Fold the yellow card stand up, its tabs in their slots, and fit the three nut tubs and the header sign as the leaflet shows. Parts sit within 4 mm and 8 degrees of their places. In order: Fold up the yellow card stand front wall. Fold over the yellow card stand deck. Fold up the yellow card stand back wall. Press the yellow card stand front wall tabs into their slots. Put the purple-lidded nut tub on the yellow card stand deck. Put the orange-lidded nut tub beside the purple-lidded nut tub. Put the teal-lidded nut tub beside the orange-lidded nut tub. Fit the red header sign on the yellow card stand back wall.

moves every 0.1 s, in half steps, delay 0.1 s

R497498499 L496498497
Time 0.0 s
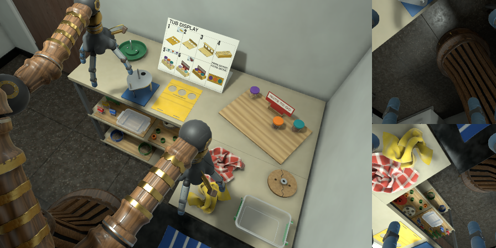C555 R511706333500600500404500527196t500390679i609500679m500609679r391500679e443636254 L421695457500600500596500473196t500610679i610500679m500390679r390500679e387630359

Li503500499r497500499
L497498499i513500495r487500495
Li523500489r477500489
R496498497 Li529500483r471500483
Li522500484r478500484
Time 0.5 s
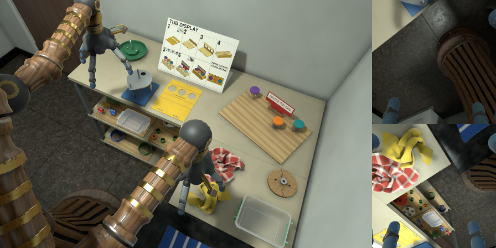C555 R511706333500600500404500527196t500390679i609500679m500609679r391500679e443636254 L421695457500600500596500473196t500610679i627500671m500390679r373500671e387630359

Li512500490r488500490
Li505500496r495500496
Li503500497
hold
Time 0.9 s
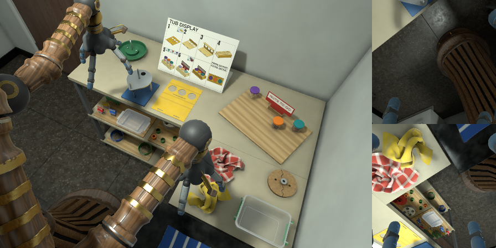C555 R511706333500600500404500527196t500390679i609500679m500609679r391500679e443636254 L421695457500600500596500473196t500610679i641500662m500390679r359500662e387630359

Ri503500499r497500499 Li505500496r495500496
Ri513500494r487500494
Ri523500489r477500489 Lr498500498
Ri526500486r474500486 Li505500496
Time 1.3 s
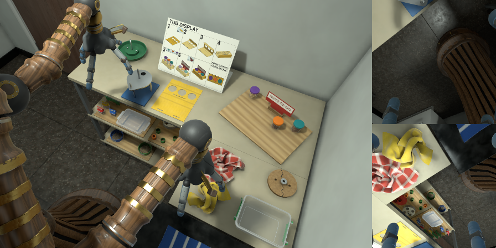C555 R511706333500600500404500527196t500390679i617500676m500609679r383500676e443636254 L421695457500600500596500473196t500610679i643500661m500390679r354500658e387630359

Ri521500486r479500486
Ri514500489r486500489 Li502500498
Ri505500495r495500495
Ri508500493r492500493
Ri505500495r495500495 Lt500499500m500501500
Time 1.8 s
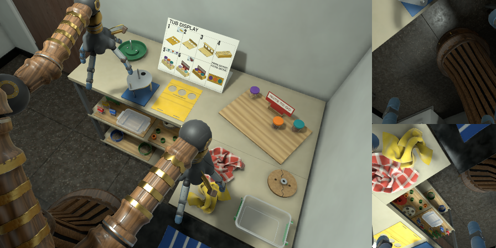C555 R511706333500600500404500527196t500390679i641500662m500609679r360500662e443636254 L421695457500600500596500473196t500610679i646500657m500390679r354500658e387630359

Rt500506500m500494500 Lt500494500m500506500
Rt500512500i502500498m500489500r498500498 Lt500488500m500512500
Rt500512500m500489500 Lt500489500m500512500
Rt500509500m500489500 Lt500491500m500511500
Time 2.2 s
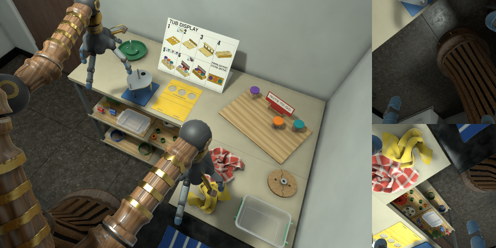C555 R511706333500600500404500527181t500400679i646500657m500601679r354500657e443636254 L421695457500600500596500473181t500600679i646500657m500400679r354500658e387630359

Rt500506500m500489500 Lt500494500m500511500
Rt500504500m500489500 Lt500495500m500511500
Rt500505500m500489500 Lt500495500m500511500
Rt500507500m500489500 Lt500493500m500511500
